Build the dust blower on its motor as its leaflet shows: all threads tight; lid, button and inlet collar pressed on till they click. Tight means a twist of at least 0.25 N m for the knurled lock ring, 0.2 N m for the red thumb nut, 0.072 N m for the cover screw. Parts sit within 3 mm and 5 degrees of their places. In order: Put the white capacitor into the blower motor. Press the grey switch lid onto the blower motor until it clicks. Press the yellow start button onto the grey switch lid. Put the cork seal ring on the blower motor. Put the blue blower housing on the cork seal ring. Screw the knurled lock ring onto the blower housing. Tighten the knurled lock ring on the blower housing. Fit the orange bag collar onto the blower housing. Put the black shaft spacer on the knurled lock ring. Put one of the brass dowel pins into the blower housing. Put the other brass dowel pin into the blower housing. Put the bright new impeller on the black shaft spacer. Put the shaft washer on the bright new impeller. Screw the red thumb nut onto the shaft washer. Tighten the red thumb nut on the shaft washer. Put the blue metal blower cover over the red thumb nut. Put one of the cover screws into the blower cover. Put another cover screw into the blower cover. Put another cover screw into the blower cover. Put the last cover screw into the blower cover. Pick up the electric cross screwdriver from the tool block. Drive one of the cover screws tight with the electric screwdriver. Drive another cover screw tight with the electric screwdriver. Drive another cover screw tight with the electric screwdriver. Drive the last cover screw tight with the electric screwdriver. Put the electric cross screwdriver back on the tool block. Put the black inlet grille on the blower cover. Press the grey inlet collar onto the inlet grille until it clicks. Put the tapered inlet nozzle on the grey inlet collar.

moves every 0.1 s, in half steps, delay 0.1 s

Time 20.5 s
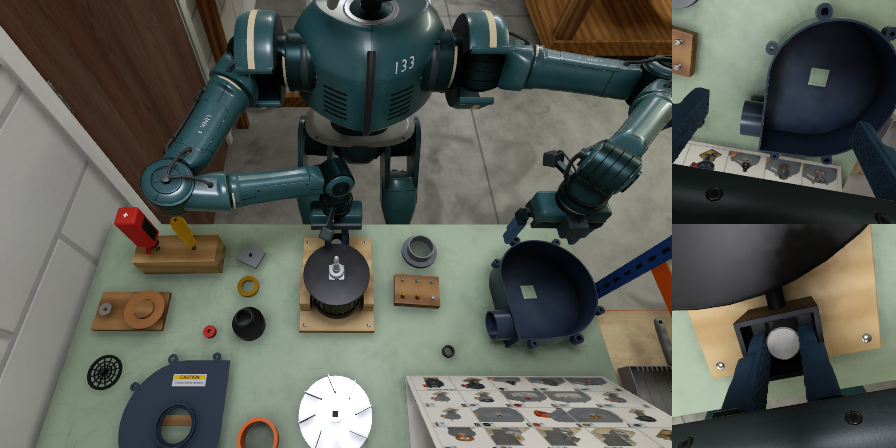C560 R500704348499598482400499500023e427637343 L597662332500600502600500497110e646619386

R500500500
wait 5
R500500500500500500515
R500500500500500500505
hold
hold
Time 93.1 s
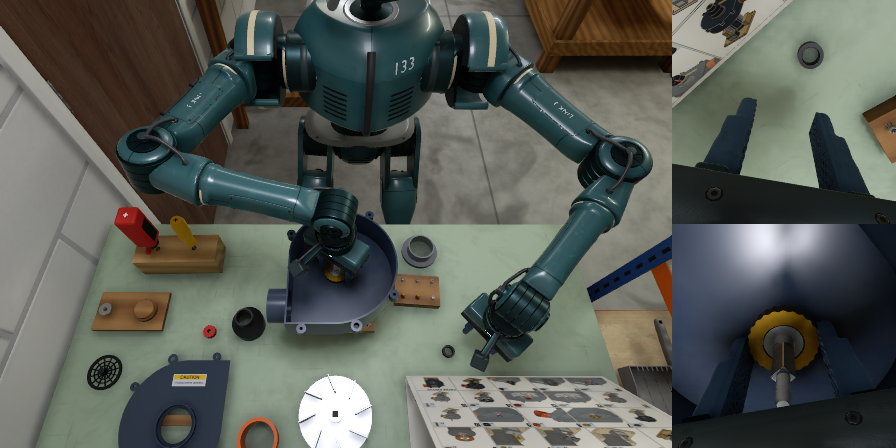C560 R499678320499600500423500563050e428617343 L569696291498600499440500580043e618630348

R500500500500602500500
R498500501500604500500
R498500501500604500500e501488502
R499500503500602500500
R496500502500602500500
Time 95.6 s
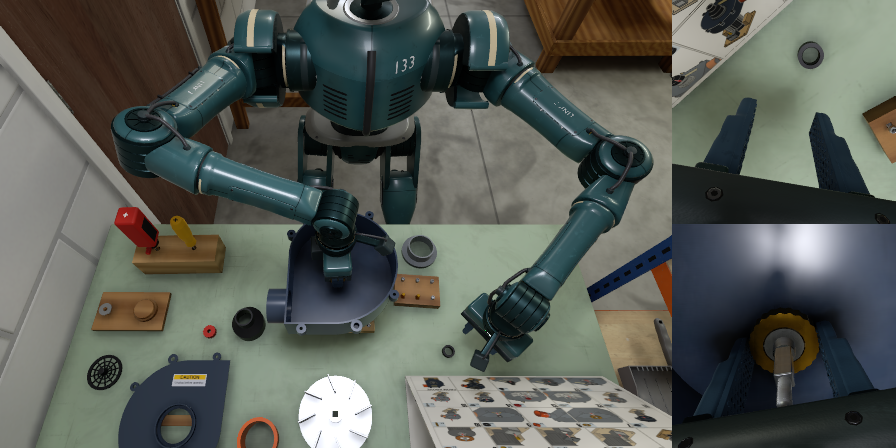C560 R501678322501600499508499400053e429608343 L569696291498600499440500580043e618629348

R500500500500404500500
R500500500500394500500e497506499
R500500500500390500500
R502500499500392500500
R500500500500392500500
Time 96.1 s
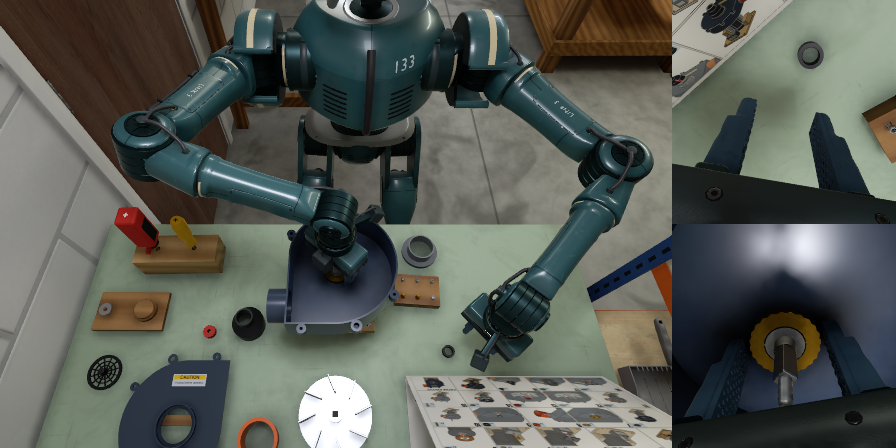C560 R500678323501600500581499442058e429610343 L569696291498600499440500580043e618629348

R500500500500392500500
R500500500499392498500
R500500500499392498500
R500500500500392500500e500502500
R500498500500394500500
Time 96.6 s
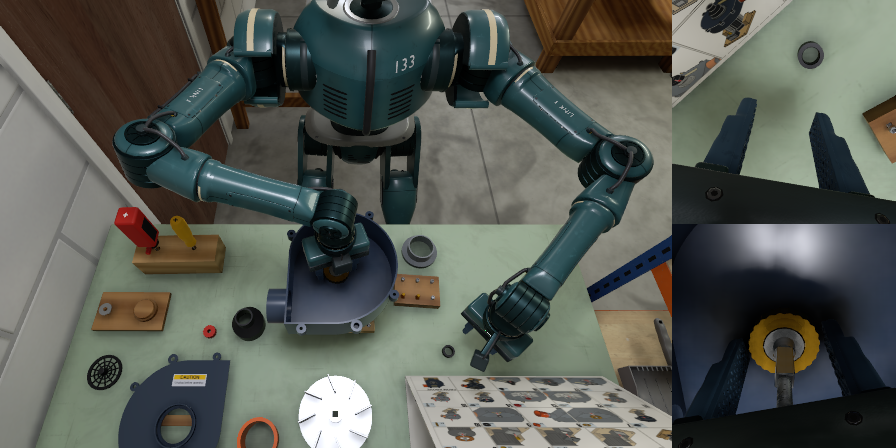C560 R499678323501600501587499549058e428613343 L569696291498600499440500580043e618629348

R500500500500392500500
R500500500500392500500
R500500500500392500500
R500500500500392500500
R502500499500392500500e500500500
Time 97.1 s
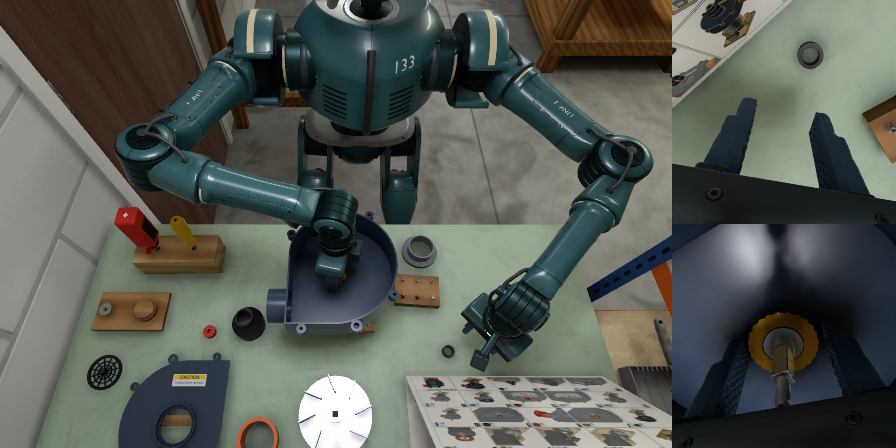C560 R498678321499600501512499599058e428615343 L569696291498600499440500580043e618629348

R500500500500392500500
R498500501500392500500
R498500501500392500500
R500500500500392500500
R501500502500390500500
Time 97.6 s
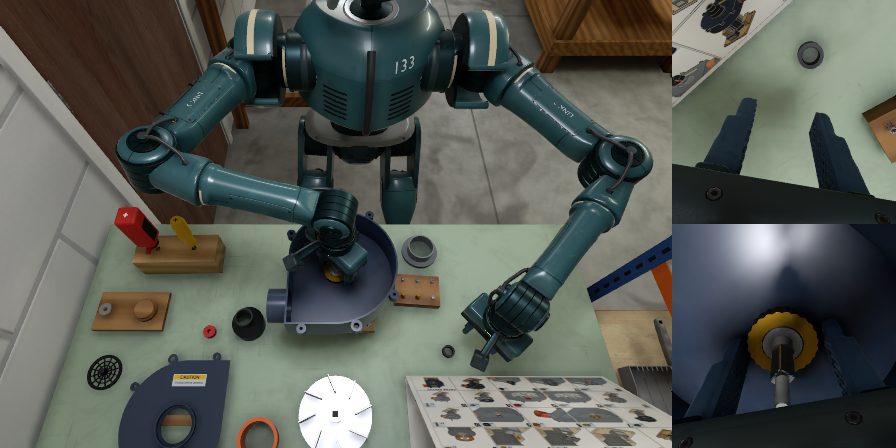C560 R499678320499600500421499561058e428617342 L569696291498600499440500580043e618630348

R500500500500400500500e500500500
R499500498500438500500
R502500499500480500500
hold
R500500500500500500480
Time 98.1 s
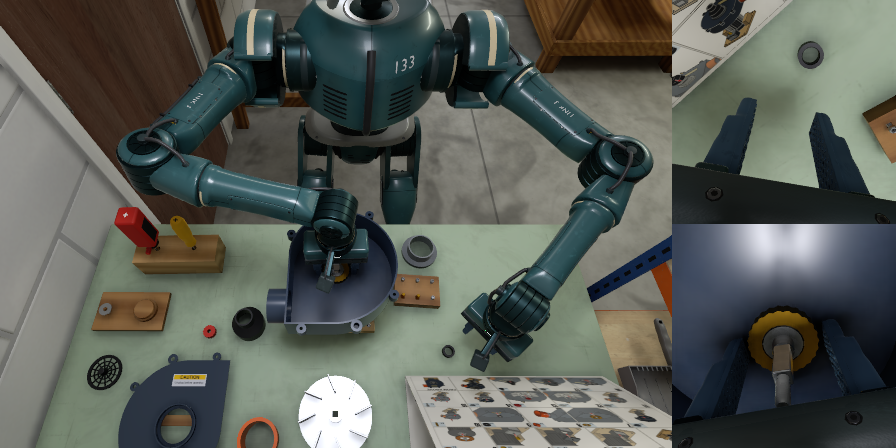C560 R500678320499600499400499496058e428618342 L569696291498600499440500580043e618629348

hold
hold
hold
R500500500500508500500
R500500500500546500500
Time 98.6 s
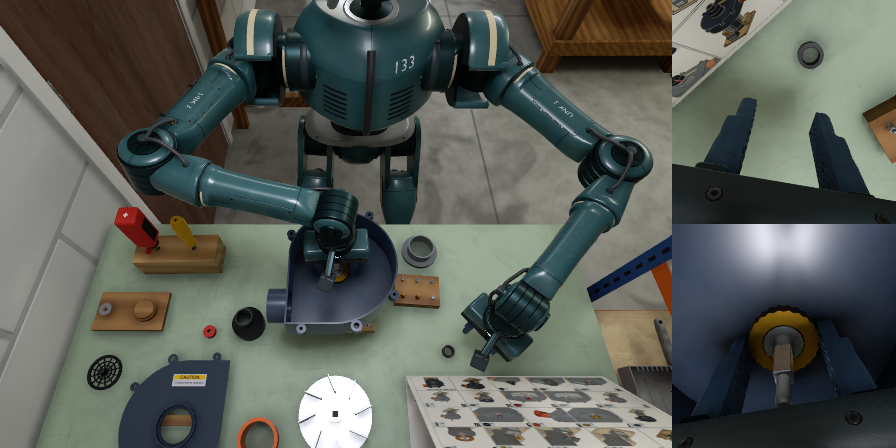C560 R500678320499600499400499497051e428618342 L569696291498600499440500580043e618629348

R500500500500586500500
R500502500500604500500
R499502498500606500500
R500502500500606500500e503488501
R500500500500606500500
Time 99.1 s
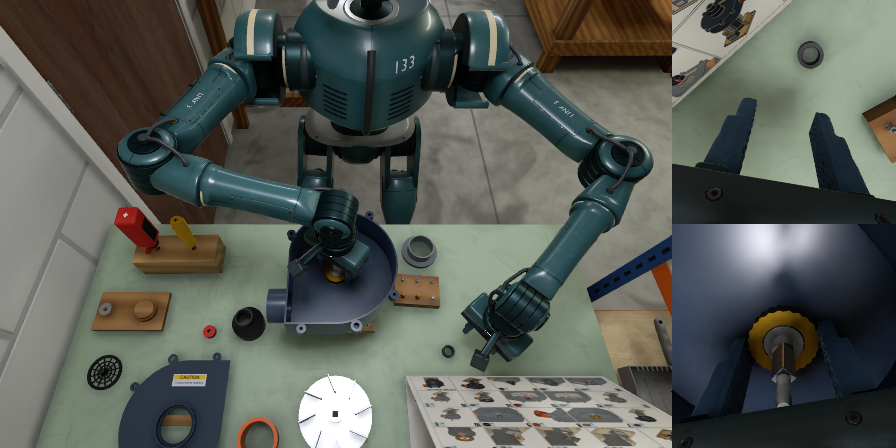C560 R499678320499600500425499566051e428617342 L569696291498600499440500580043e618629348

R498500501500606500500
R498500501500608500500
R498500501500608500500
R498500501500606500500
R498500501500606500500
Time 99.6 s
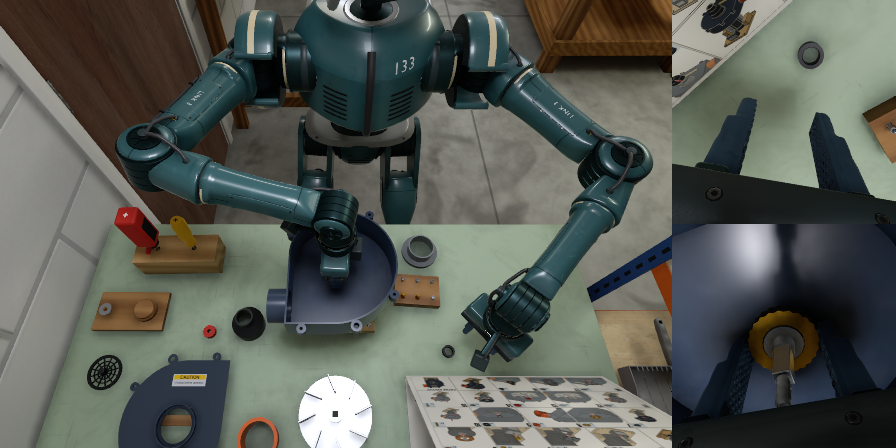C560 R499678321500600501517499599051e428615343 L569696291498600499440500580043e618630348

R499500503500606500500e503486501
R499500503500608500500
R499500503501602502500
R500500504503576501500
R500502504500546500500
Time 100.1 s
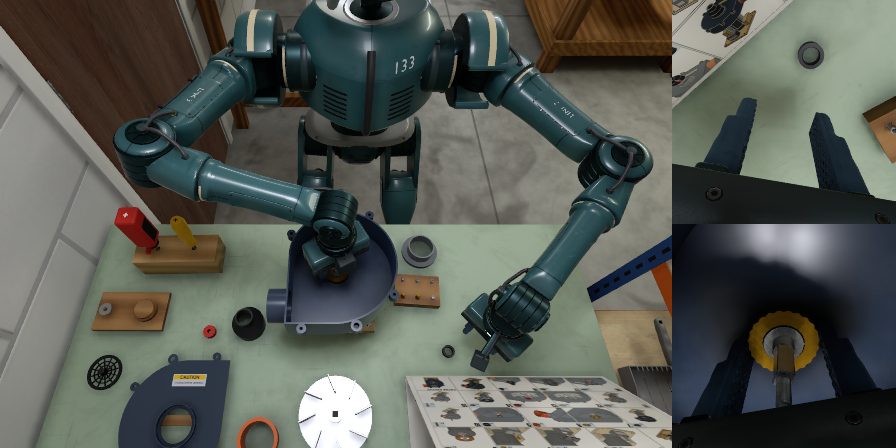C560 R499678322501600501592499538051e428613343 L569696291498600499440500580043e618630348

R499502503500532500500
R499500503502530499500
R499502503503532501500
R500502504502530499500
R502502504502530499500
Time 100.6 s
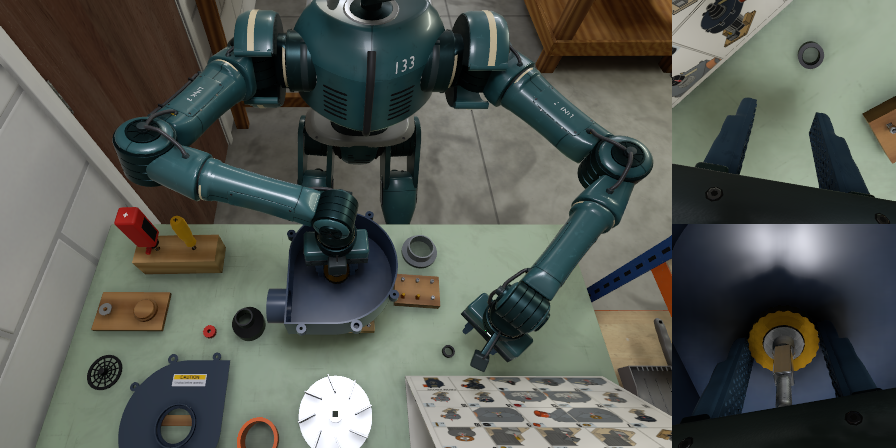C560 R499678322501600500600499502051e428612343 L569696291498600499440500580043e618630348

R502502504502530499500
R500502504500532500500
R500502504500532500500
R500500504502530499500
R500500504502530499500
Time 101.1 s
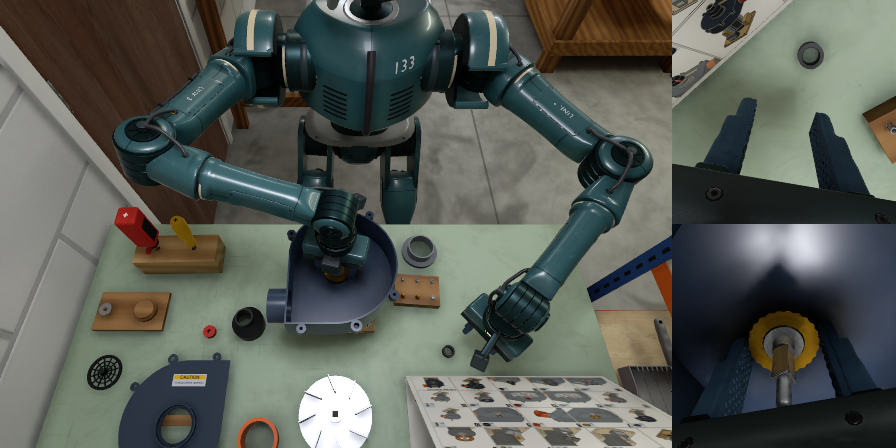C560 R500678322501600500596499473051e428612343 L569696291498600499440500580043e618630348

R502500504502532499500
R502500504502532499500e503488501
R502500504502524499500
R502500504500514500500
R502500504500512500500
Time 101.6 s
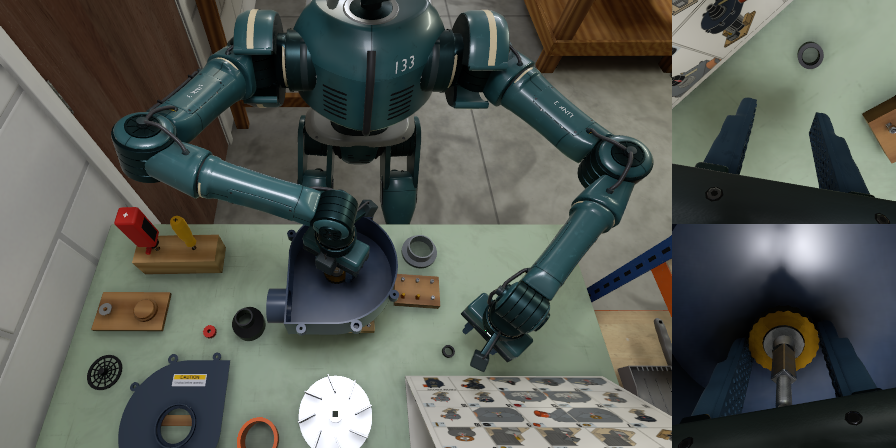C560 R500678322501600500586499449051e429610343 L569696291498600499440500580043e618629348

R502500504502512499500
R502500504502512499500
R501500502500512500500
R501500502500512500500
R500500500500512500500
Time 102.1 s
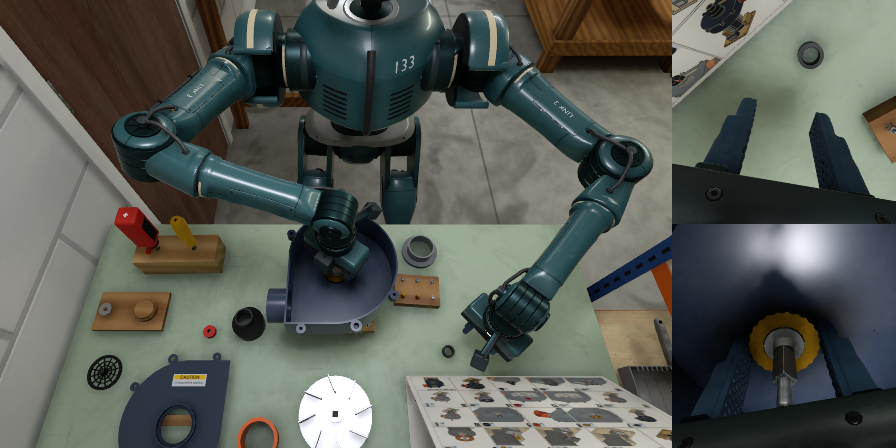C560 R500678323501600500580499440052e429610343 L569696291498600499440500580043e618629348

R500500500500512500500
R500500500500512500500
R500500500500512500500
R500500500500512500500
R500500500500520500500
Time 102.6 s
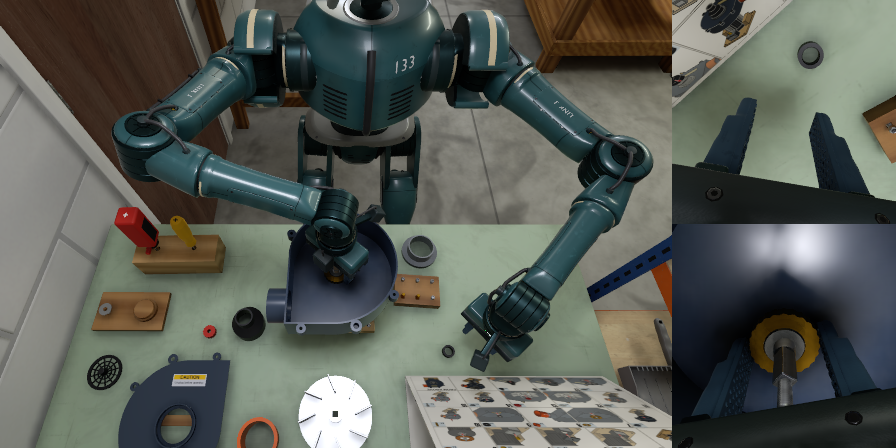C560 R500678323501600500574499432051e429610343 L569696291498600499440500580043e618629348

R500500500500528500500
R499500498500532500500
R499500498500530500500
R499500498500532500500
R499500498500532500500
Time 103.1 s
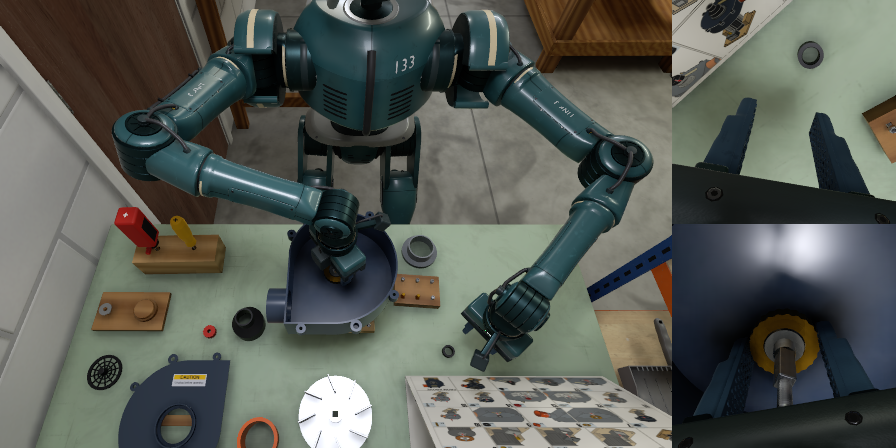C560 R501678322501600500556499417049e429609343 L569696291498600499440500580043e618629348

R497500499500524500500
R497500499500518500500
R497500499500514500500
R500500500500496500500
hold
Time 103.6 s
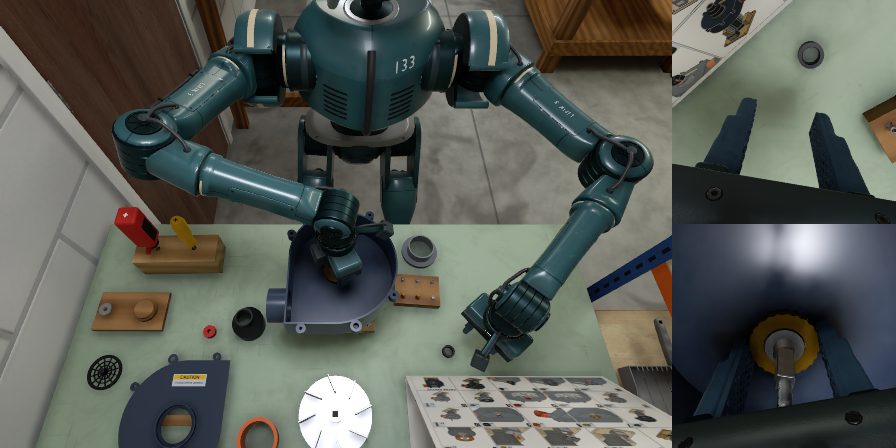C560 R501678322501600499539499408049e429609343 L569696291498600499440500580043e618629348

hold
hold
hold
R500500500500496500515
R500500500500496500510
hold
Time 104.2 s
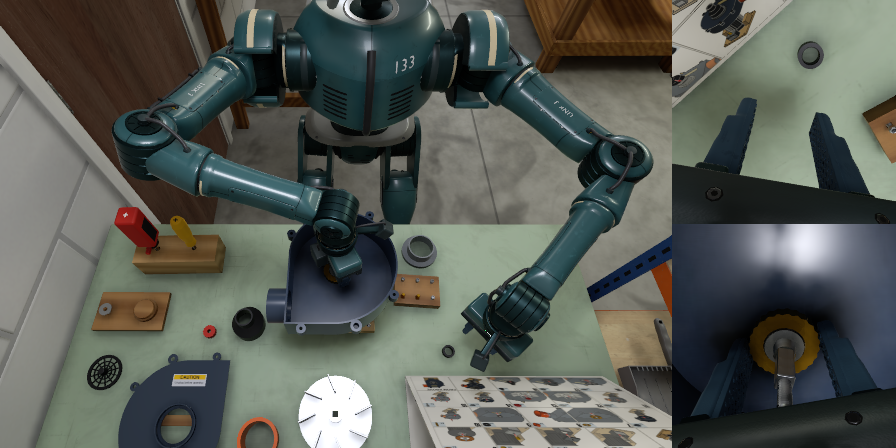C560 R501678322501600499541499409056e429609343 L569696291498600499440500580043e618629348

hold
R500498500
R500494500
R499486498
R499478498
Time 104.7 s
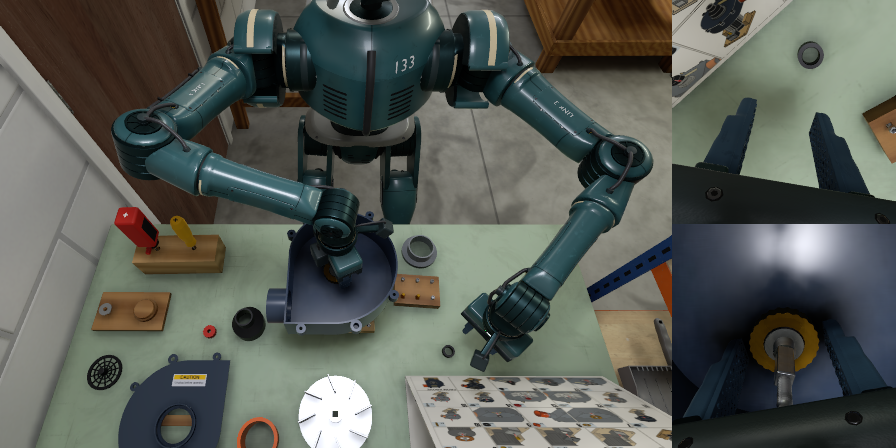C560 R501677322501600499542499409059e429609343 L569696291498600499440500580043e618629348

R500468500
R500456500
R500450500
R499450503
R498452501
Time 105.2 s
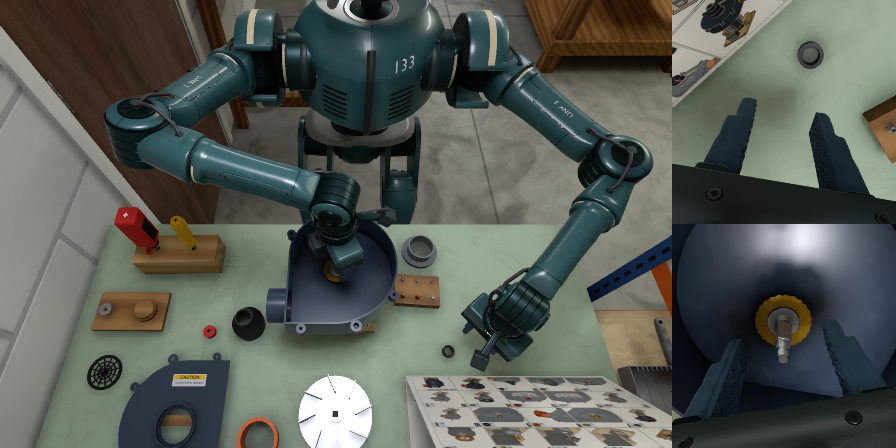C560 R501666322501600499542499409059e429604345 L569696291498600499440500580043e618629348

R493452499500502500500
R481456498500504500500
R462466500500508500500
R442478503500512500534
R418488503500516500500
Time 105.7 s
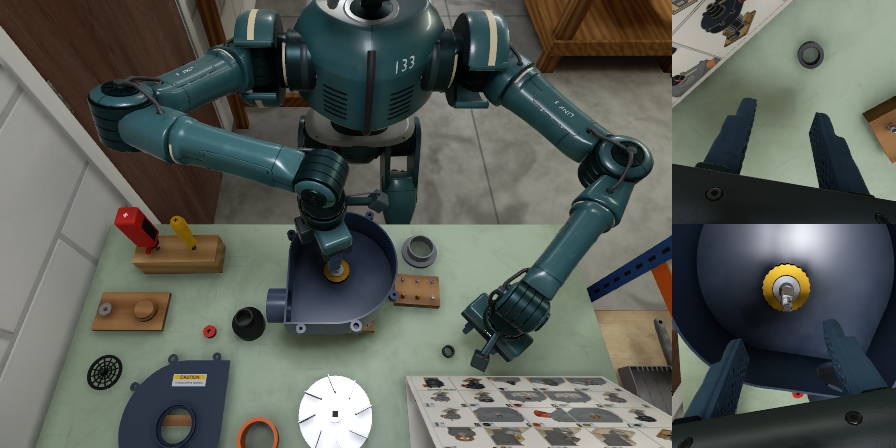C560 R495655322501600499538499408059e425599348 L569696291498600499440500580043e618629348

R402496504500518500500
R399500506500520500500
R397500507501522502500e431510559
R395502503501522502500e436512561
R392502500500522500500
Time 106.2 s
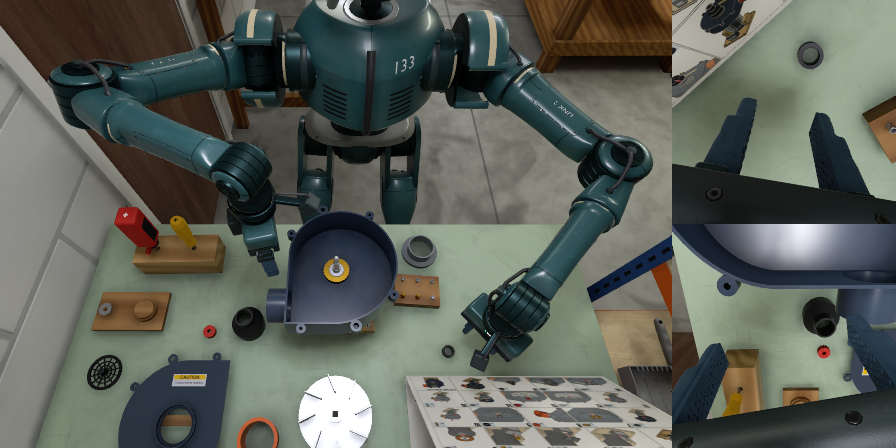C560 R468654323501600499520498402093e405602362 L569696291498600499440500580043e618630348

R388502502502520499500
R390500505501520502500
R398496504501520502500
R408498501501520502500
R420504500501516502500
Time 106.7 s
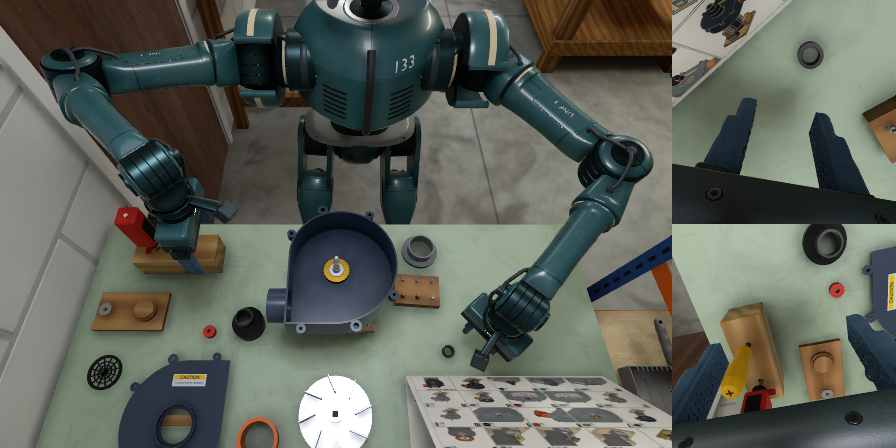C560 R438654324502600499500499400093e390609380 L569696291498600499440500580043e618629348

R436510499501512502500
R458514500500508500500
R478514501500506500500
R491510500
R497508499
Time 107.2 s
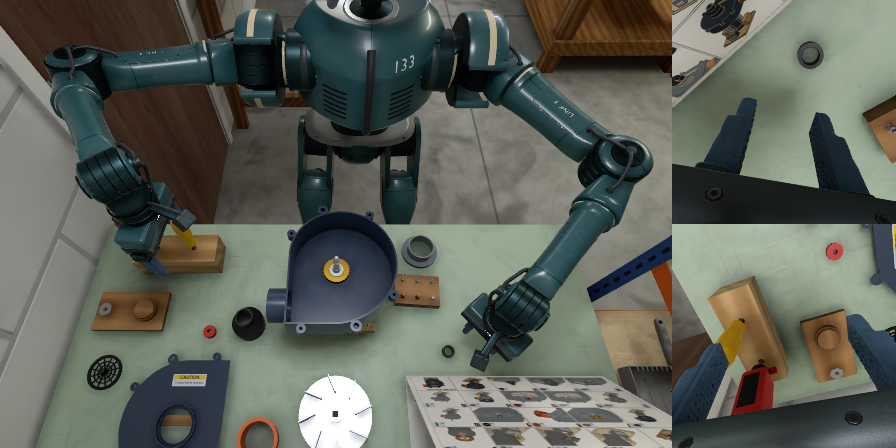C560 R425657324501600499491499400093e386613388 L569696291498600499440500580043e618629348

R500504500
hold
hold
B500500501
B498499507
B496496517
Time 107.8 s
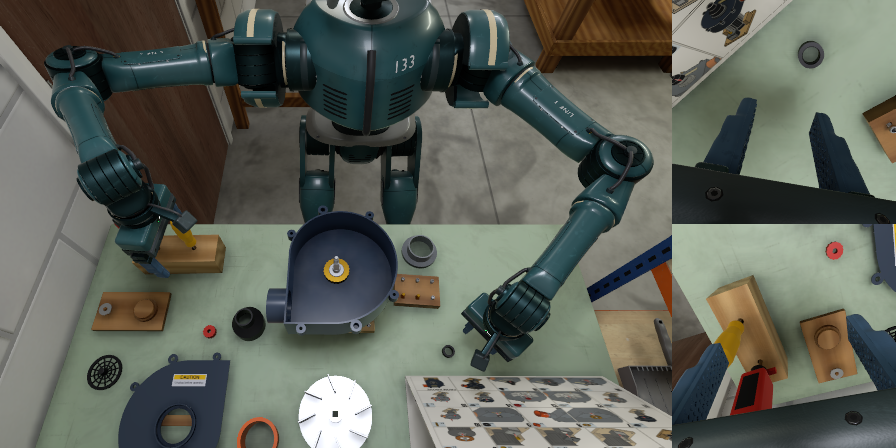C560 R425658324501600499491499400093e386614388 L569696291498600499439500580043e618629348

B494494527
B492492536
B490490544
B489488552
B487487559
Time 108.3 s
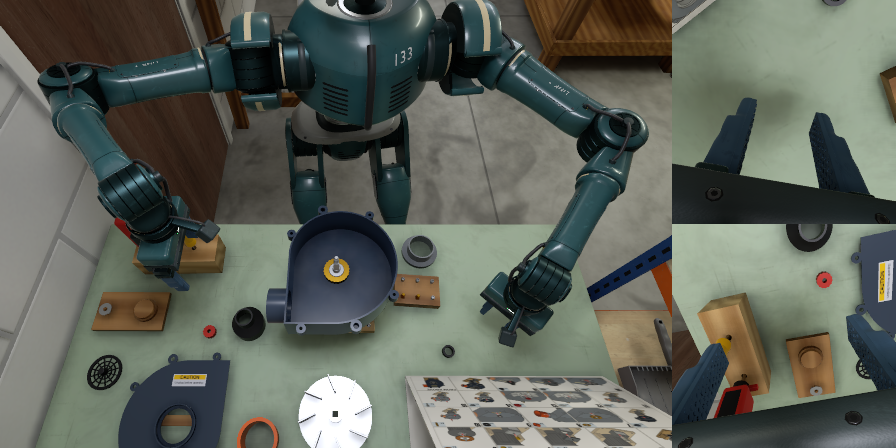C560 R435658317501600499505499400093e387614377 L582696304499600498429500571043e622629364

B486486565
B485484570
B484483575
B484483577
B483482579
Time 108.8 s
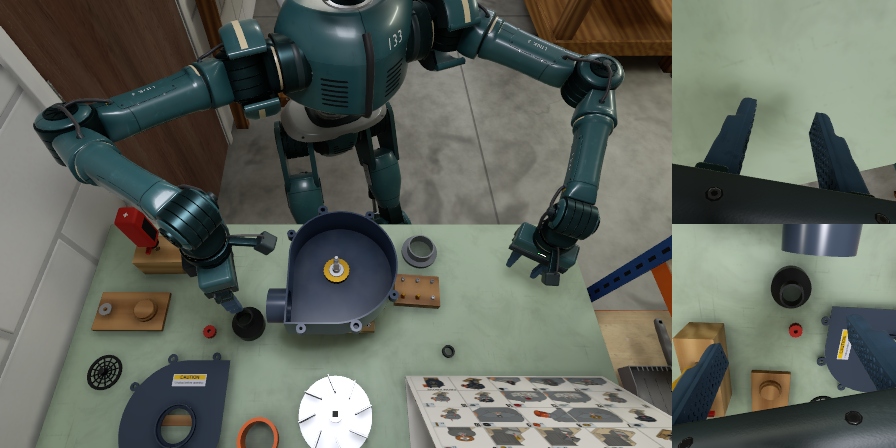C560 R458658307501600500531499405093e395614353 L603696333499600498413500550043e626629401

B483482578
B483482577
B484483575
B485484572
B486485568
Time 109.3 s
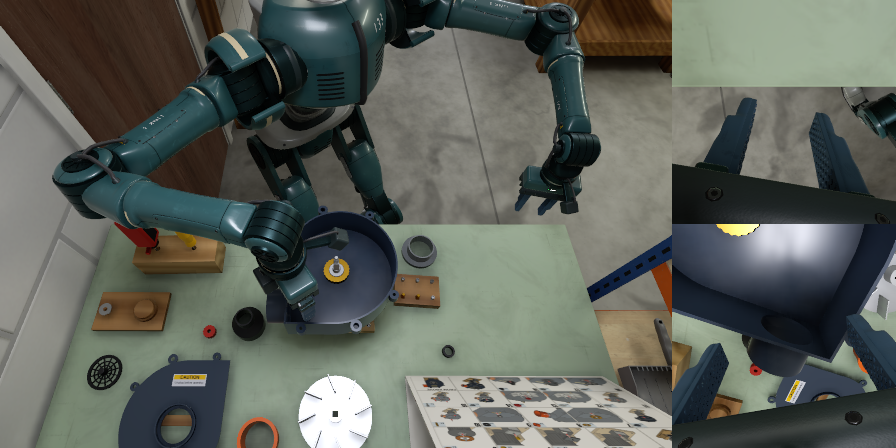C560 R484658304501600500557499418093e411614329 L616696372500600498402500522043e617629443

B487486563
B488488555
B489490547
B491491539
B493493531
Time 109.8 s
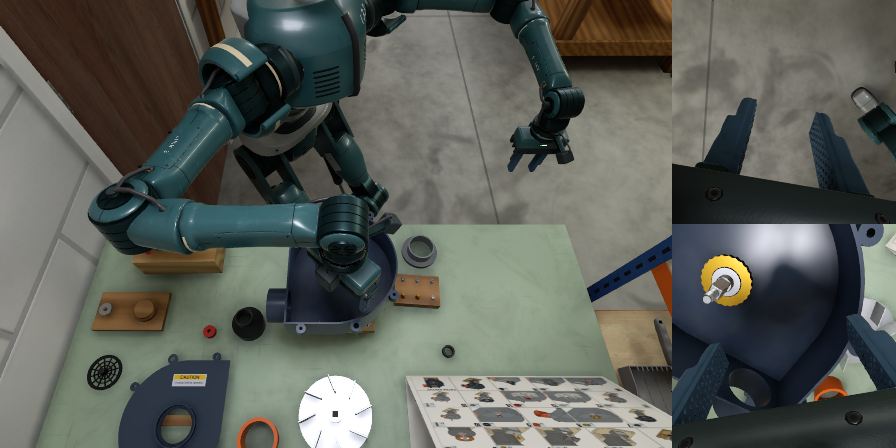C560 R504658307501600500574499433093e428614315 L618696401500600498400500500043e603629473

B496495521
B498498512
hold
hold
hold
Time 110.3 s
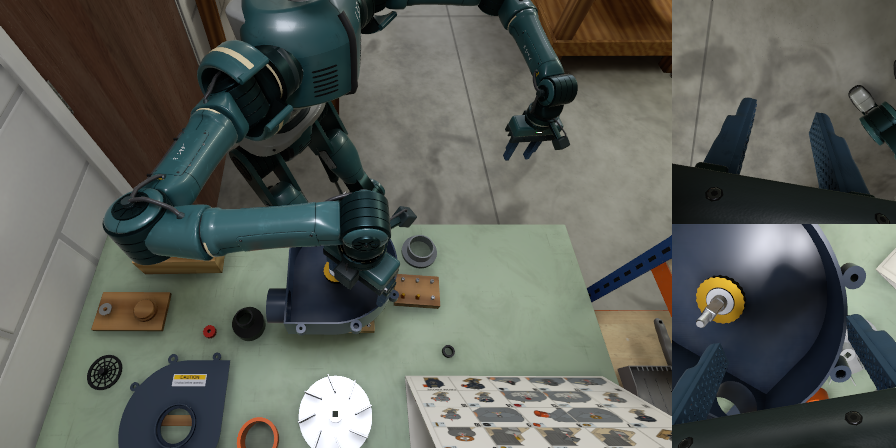C560 R509658308501600500578499437093e435614311 L617696409500600498400500495043e597629481

hold
hold
R494494492
R485490478
R474488464
R461486450
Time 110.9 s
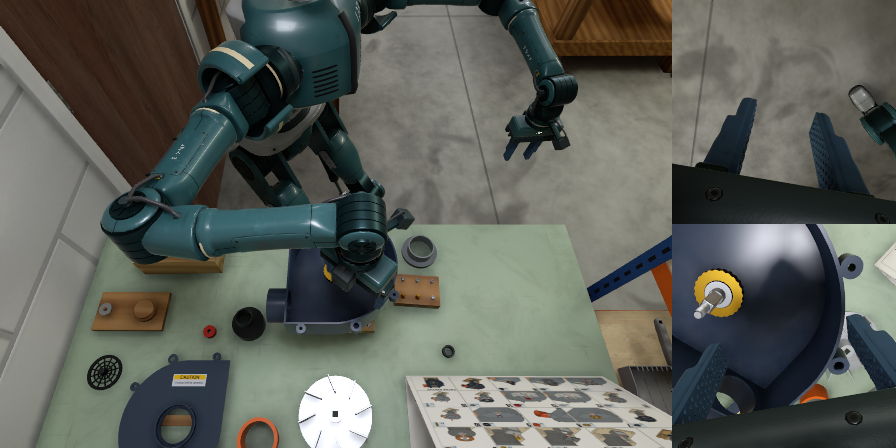C560 R508656306501600500577499437093e433614311 L617696409500600498400500495043e597629481

R447486434
R437488423
R433498419
R435512418498502501500
R441532426
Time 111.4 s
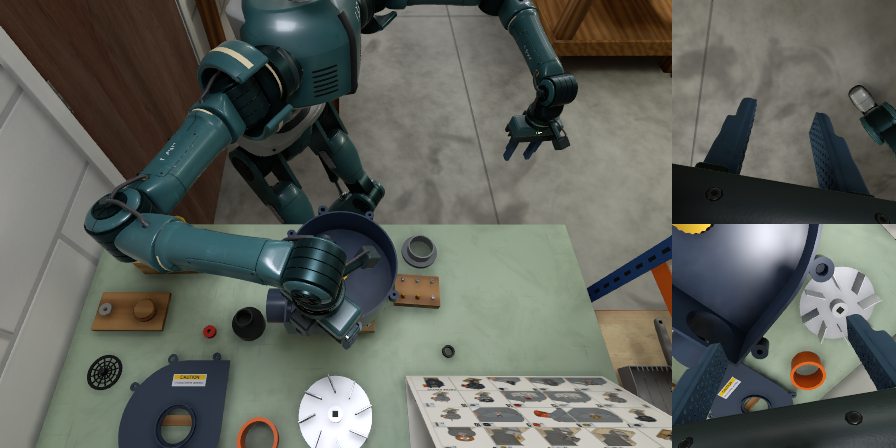C560 R493654287502600501578499437093e425618314 L617696408500600498400500495043e597629481

R443548432
R447562434
R450570435
R451574439
R455576442
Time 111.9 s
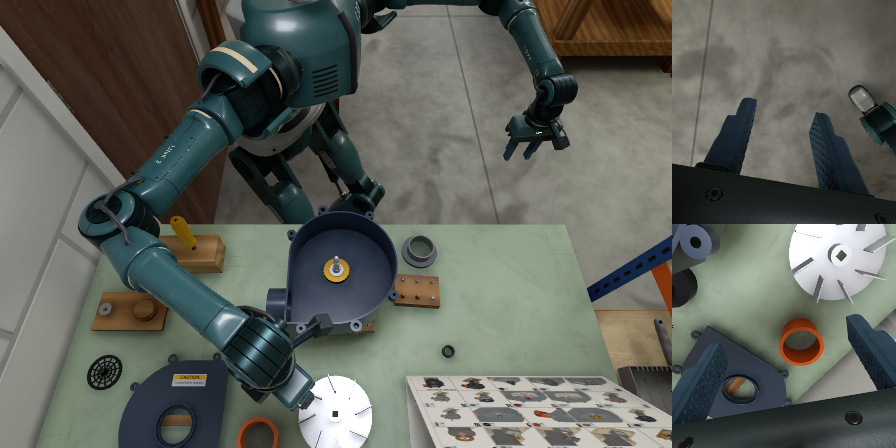C560 R477667268501600501577500436093e420622315 L617696409500600498400500495043e597629481

R457582443
R463590445
R466592452e527502487 Le502500499
R472588460
R483576473497502499500
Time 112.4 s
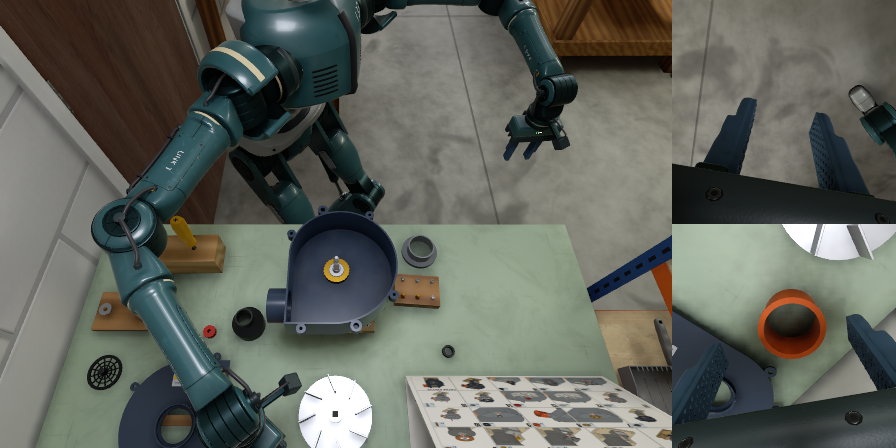C560 R465691253501600501577500436093e424624314 L617696408500600498400500495043e597629481

R490570487
R497558495
R503546496
R503530496
R502518499
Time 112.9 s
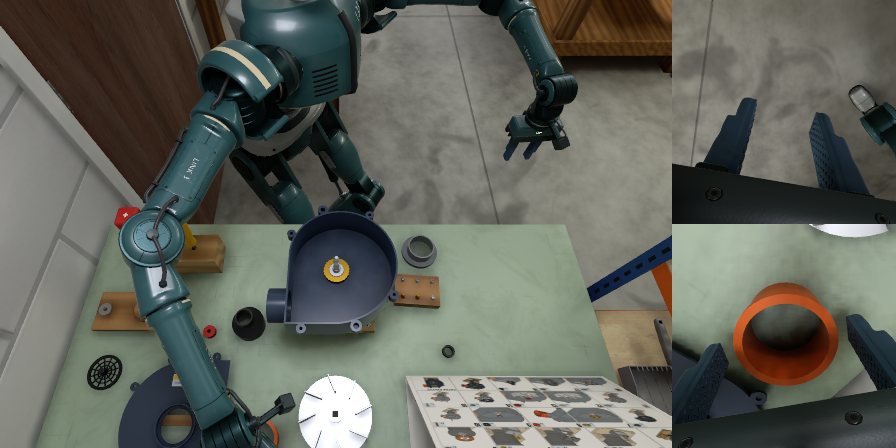C560 R462709249501600500577499436093e431628311 L617696409500600498400500495043e597629481

R500508500
hold
hold
R500500500500500500471
hold
hold
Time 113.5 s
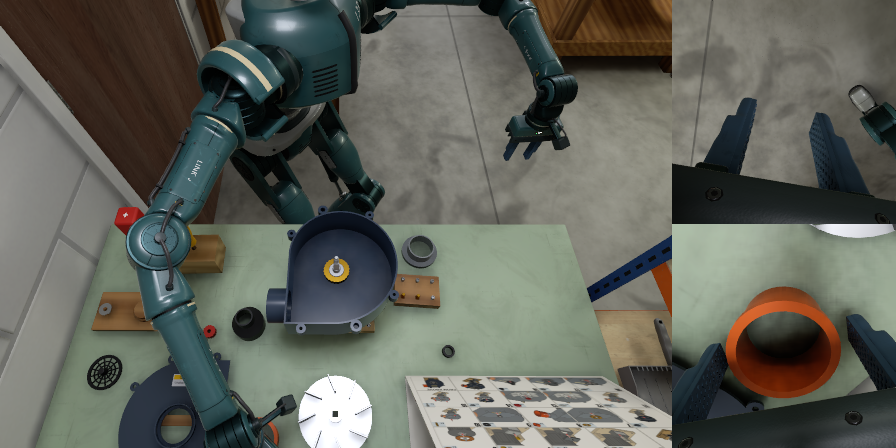C560 R463711249501600500577499436093e432629311 L617696409500600498400500495043e597629481

hold
hold
hold
hold
L500502496500506500500
R500498500 L499504489500514500500
